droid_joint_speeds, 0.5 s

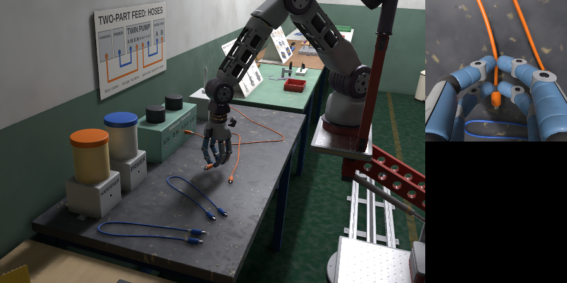R joints -44 41 105 1 34 -115, 669 383 39, -1 1 -100, -93 37 1, 0, tips 19 -7 148, 18 9 148, -18 9 146, -18 -11 146. Torso joints 430. Base. Camera 280 1584 654, 29 -87 -39, -94 -33 4

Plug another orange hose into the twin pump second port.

[0.12, -0.04, 0.01, 0.00, 0.00, 0.52, 1.00, 0.000, 0.000, 0.000, 0.000, 0.000, 0.000, 0.000, 0.000, 0.000, 0.000, 0.000, 0.000, 0.000, 0.000, 0.000, 0.000]
